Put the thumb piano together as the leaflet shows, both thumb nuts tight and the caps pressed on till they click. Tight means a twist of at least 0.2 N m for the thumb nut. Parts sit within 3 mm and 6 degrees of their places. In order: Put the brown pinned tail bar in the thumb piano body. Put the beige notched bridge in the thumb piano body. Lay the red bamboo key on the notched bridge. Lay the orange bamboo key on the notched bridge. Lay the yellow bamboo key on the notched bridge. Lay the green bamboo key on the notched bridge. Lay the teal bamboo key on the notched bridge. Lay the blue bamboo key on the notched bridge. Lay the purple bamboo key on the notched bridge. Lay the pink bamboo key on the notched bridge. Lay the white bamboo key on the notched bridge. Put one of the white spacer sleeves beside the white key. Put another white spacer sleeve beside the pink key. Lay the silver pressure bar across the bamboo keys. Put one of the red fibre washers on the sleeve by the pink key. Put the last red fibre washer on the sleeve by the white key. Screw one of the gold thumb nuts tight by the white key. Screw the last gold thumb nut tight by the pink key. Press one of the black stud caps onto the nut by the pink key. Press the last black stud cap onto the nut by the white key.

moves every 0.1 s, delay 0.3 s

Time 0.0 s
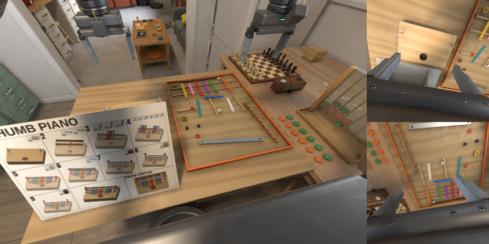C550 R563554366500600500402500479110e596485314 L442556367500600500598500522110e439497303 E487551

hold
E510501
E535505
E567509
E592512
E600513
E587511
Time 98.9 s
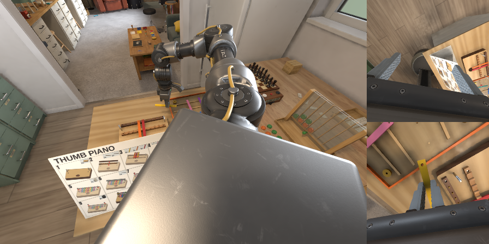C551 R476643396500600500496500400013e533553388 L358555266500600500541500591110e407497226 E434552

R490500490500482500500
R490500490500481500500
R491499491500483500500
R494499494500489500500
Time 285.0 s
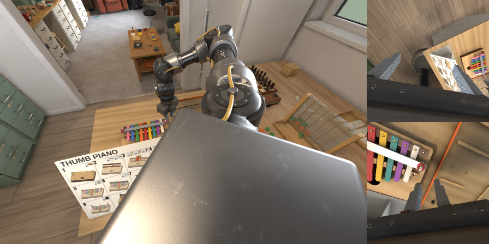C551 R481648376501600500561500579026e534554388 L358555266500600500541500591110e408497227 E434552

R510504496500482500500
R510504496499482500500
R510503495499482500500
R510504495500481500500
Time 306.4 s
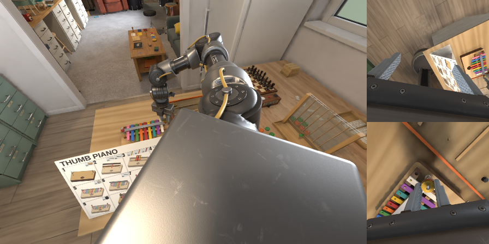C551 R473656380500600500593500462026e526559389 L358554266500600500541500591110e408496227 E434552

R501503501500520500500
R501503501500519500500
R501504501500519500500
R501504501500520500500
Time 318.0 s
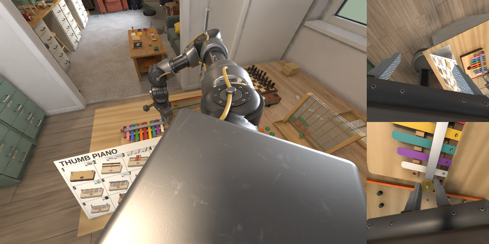C551 R473656379500600500438500579025e525557389 L358554266500600500541500591110e408496227 E434552

R500501500500518500500
R500501500500518500500
R500501500500519500500
R500501500500519500500
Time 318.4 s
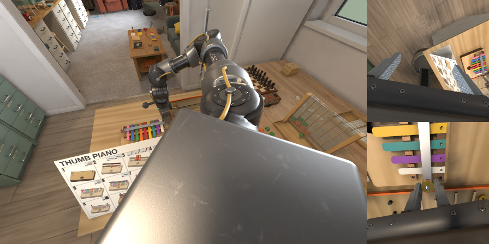C551 R473657379500600500462500592025e525558388 L358554266500600500541500591110e408497227 E434552

R499501500500518500500
R499501501500519500500
R499501501500519500500
R500501501500518500500
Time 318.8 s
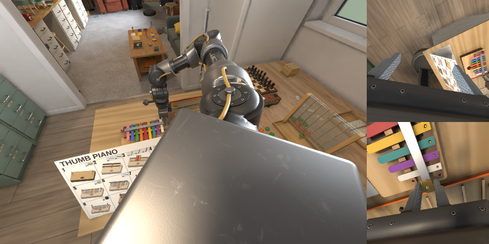C551 R473657379500600500488500599025e525558388 L358554266500600500541500591110e408497227 E434552

R500501501500519500500
R500501500501519500500
R500501500501519500500
R500501500500519500500
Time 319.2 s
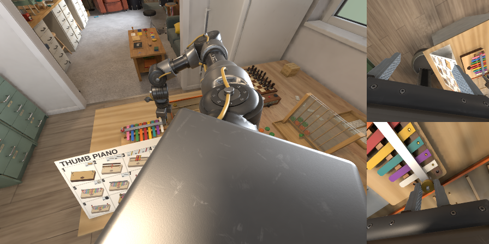C551 R473657380500600500515500599025e525559388 L358554266500600500541500591110e408497227 E434552

R500501500500517500500
R499501500500511500500
hold
hold
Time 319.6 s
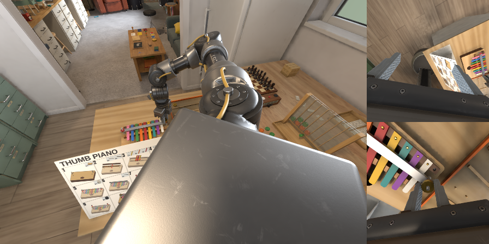C551 R473657379500600500542500591025e525559388 L358554266500600500541500591110e408497227 E434552

hold
hold
R500501500500507500500
R500501501500515500500
R500501501500518500500
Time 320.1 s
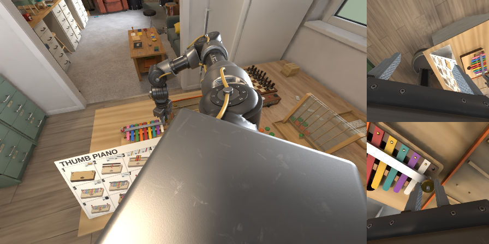C551 R473657380500600500548500588025e525559388 L358554266500600500541500591110e408497227 E434552

R500501501500518500500e499498500
R500501501500519500500
R500501501500519500500
R500501500501519500500
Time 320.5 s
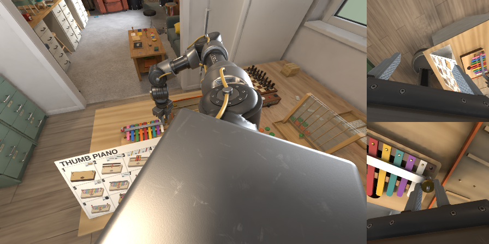C551 R473657380500600500564500576025e525560388 L358554266500600500541500591110e408497227 E434552

R500501500501519500500
R500501500500519500500
R500502500500519500500
R500502500500518500500
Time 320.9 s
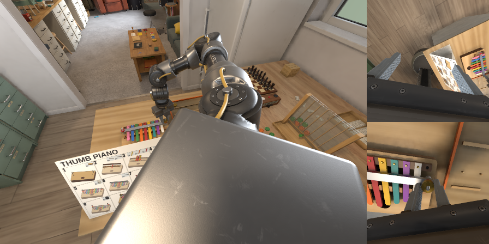C551 R473658380500600500583500556025e525560388 L358555266500600500541500591110e407497227 E434552

R501501501500518500500 L500500500
R501501501500519500500
R501501501500519500500
R501501501500519500500
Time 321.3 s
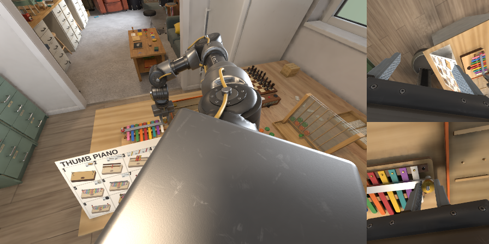C551 R473658380500600500595500532025e526560388 L358555266500600500541500591110e407497227 E434552

R501501501500519500500
R501501501500518500500
R501501501500519499500
R501501500500519499500
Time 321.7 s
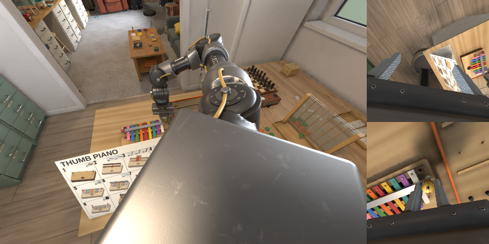C551 R473658380500600500600500504025e526561388 L358555266500600500541500591110e407497227 E434552

R500501500500519500500
R500501500500518500500e498498501
R500501500500518500500
R500501501500519500500
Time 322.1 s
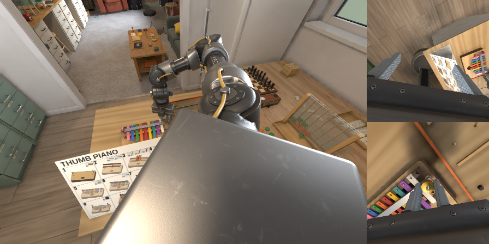C551 R473658380500600500597500477025e526561388 L358555266500600500541500591110e408497227 E434552

R501501501500519500500
R501501501500519500500
R500501501500519499500
R500501501500519499500
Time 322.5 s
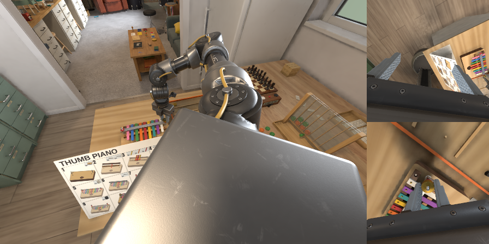C551 R473657380500600499587500452025e526559388 L358554266500600500541500591110e408496227 E434552

R500501501501517500500
R500501501501511500500
hold
hold
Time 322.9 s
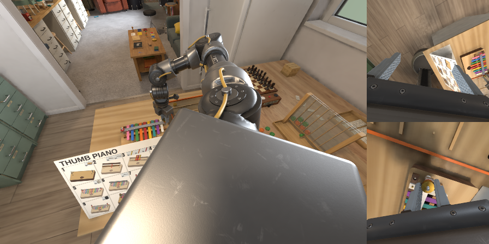C551 R473657380500600499573499432025e526560388 L358554266500600500541500591110e408496227 E434552

hold
R500501501500507500500
R500501501500515500500
R500501501500518500500
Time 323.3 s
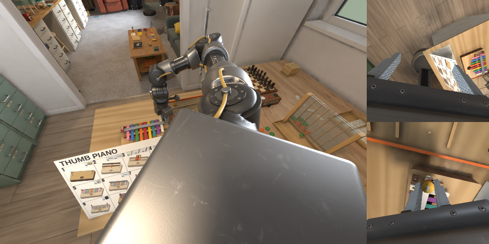C551 R473657380500600500566500425025e526560388 L358554266500600500541500591110e408496227 E434552

R500501501500518500500
R500501501500519500500
R500501501500519500500
R500501500500519500500
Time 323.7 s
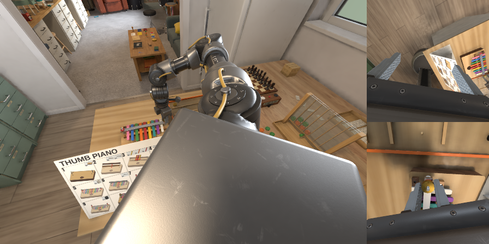C551 R473657380500600500550499413025e526560388 L358554266500600500541500591110e408496227 E434552

R500500500501519500500
R500500500501519500500
R500500500500519500500
R500500500500518500500e500497500
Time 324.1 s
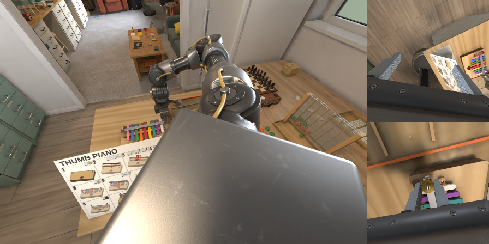C551 R473657380500600499524499403025e526561388 L358554266500600500541500591110e408496227 E434552

R501500500500518500500
R500500500500519500500
R500500500500518500500
R500500500500511500500
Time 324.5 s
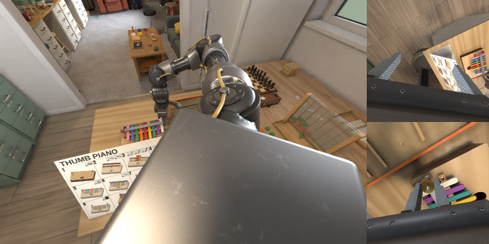C551 R473658379500600500497500400025e526562388 L358554266500600500541500591110e408497227 E434552

hold
hold
hold
R500500500500508500500
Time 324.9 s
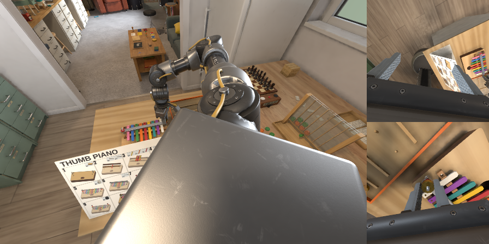C551 R473658379500600500477500403025e526562388 L358555266500600500541500591110e408497227 E434552

R500500500500515500500
R500500500500518500500
R500500500500518500500
R500500500500519500500
R500500500500519500500
